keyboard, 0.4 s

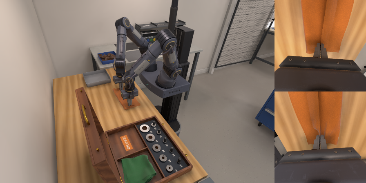R -113 754 1043, 0 100 0, -91 0 -41, 2. L -38 754 859, 0 100 0, 91 0 41, 2. Base. Camera 772, 1 60 80, 100 -2 0

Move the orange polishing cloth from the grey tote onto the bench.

R> f1 x1 L> d3 f1 x2
